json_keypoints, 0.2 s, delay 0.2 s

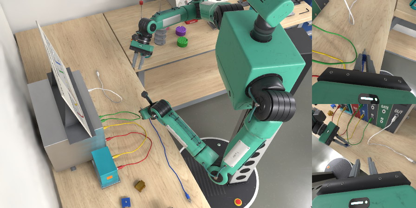R 477 -308 178, 34 53 -78, 84 -54 -1, 25. L 465 -120 45, 28 -58 -76, -90 -44 0, 12. Base. Camera 611 824 1327, -13 -60 -79, -99 17 4
{"right": {"points": [436.3, -372.5, 271.4, 457.9, -296.4, 178.4, 495.4, -320.5, 178.1]}, "left": {"points": [430.8, -50.5, 136.4, 450.1, -127.1, 44.6, 479.2, -112.9, 44.6]}, "base": [0.0, 0.0, 0.000]}

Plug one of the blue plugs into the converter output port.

{"right": {"points": [436.5, -372.5, 271.2, 458.2, -296.5, 178.2, 495.7, -320.6, 177.9]}, "left": {"points": [438.1, -66.3, 185.2, 483.9, -129.4, 93.4, 498.5, -115.5, 93.4]}, "base": [0.1, 0.0, 0.000]}
